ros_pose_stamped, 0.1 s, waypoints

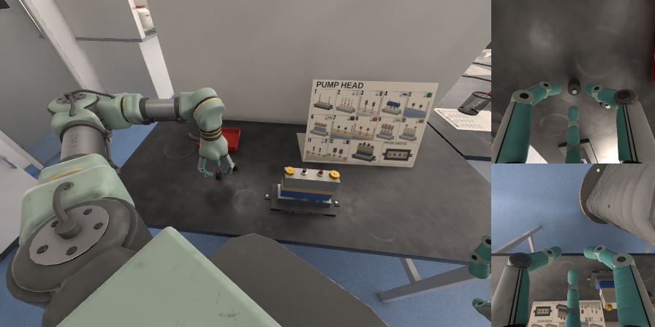R 326 -203 1032, 0 0 -100, 0 100 0, 41, tips 0 -29 146, 24 14 146, -24 14 146. L 365 377 869, 0 0 -100, 74 68 0, 42, tips 0 29 147, 25 -15 147, -26 -14 147. Base. Head 37 46. Camera 89 49 1331, 56 42 -72, 60 -80 0
right_pose: {position: {x: 0.3264, y: -0.2031, z: 1.0323}, orientation: {x: 0.000, y: -1.000, z: 0.001, w: 0.001}}
right_gripper: {position: 0.0405}
right_thumb: {thumb_x: 0.0000, thumb_y: -0.0287, thumb_z: 0.1462}
right_index: {index_x: 0.0243, index_y: 0.0140, index_z: 0.1464}
right_middle: {middle_x: -0.0243, middle_y: 0.0140, middle_z: 0.1464}
left_pose: {position: {x: 0.3645, y: 0.3771, z: 0.8688}, orientation: {x: 0.402, y: 0.916, z: -0.001, w: 0.002}}
left_gripper: {position: 0.0423}
left_thumb: {thumb_x: 0.0000, thumb_y: 0.0293, thumb_z: 0.1470}
left_index: {index_x: 0.0248, index_y: -0.0149, index_z: 0.1467}
left_middle: {middle_x: -0.0256, middle_y: -0.0141, middle_z: 0.1467}
base: {forward: 0.0000, left: 0.0000, turn_left: 0.000}
head: {pan: 0.642, tilt: 0.800}

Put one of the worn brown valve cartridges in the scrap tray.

right_pose: {position: {x: 0.3266, y: -0.2030, z: 1.0320}, orientation: {x: 0.000, y: -1.000, z: 0.000, w: 0.001}}
right_gripper: {position: 0.0408}
right_thumb: {thumb_x: 0.0000, thumb_y: -0.0289, thumb_z: 0.1462}
right_index: {index_x: 0.0245, index_y: 0.0142, index_z: 0.1465}
right_middle: {middle_x: -0.0245, middle_y: 0.0142, middle_z: 0.1465}
left_pose: {position: {x: 0.3641, y: 0.3773, z: 0.8835}, orientation: {x: 0.402, y: 0.916, z: -0.001, w: 0.002}}
left_gripper: {position: 0.0425}
left_thumb: {thumb_x: 0.0000, thumb_y: 0.0285, thumb_z: 0.1469}
left_index: {index_x: 0.0244, index_y: -0.0149, index_z: 0.1467}
left_middle: {middle_x: -0.0261, middle_y: -0.0144, middle_z: 0.1465}
base: {forward: 0.0009, left: 0.0004, turn_left: 0.001}
head: {pan: 0.625, tilt: 0.798}
